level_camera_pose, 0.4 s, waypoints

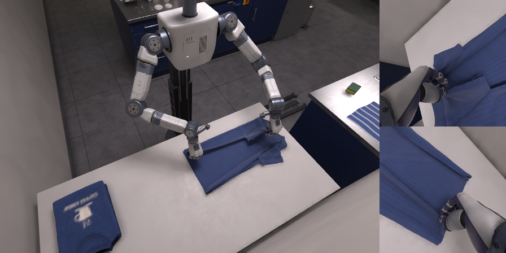R 34 1128 618, -15 94 30, 43 34 -84, 0, tips 15 47 121, 17 58 125, 4 54 124, -12 52 122, -28 54 109. L 489 1078 740, -17 94 29, -47 -34 82, 0, tips 16 -51 120, 27 -56 125, 4 -56 125, -13 -51 122, -28 -53 109. Base. Camera 1183, 0 81 59, 100 0 0
R509782404485594530543534416000t500500500i500500500m500500500r500500500l500500500 L622770435483594529453466582000t500500500i500500500m500500500r500500500l500500500 B500500500

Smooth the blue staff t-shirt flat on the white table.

R509786403482592535542539418000t505526485i502479491m501493497l500501500 L625780430481592534454461580000t503478486i493517492m501510495r500499500l500499500
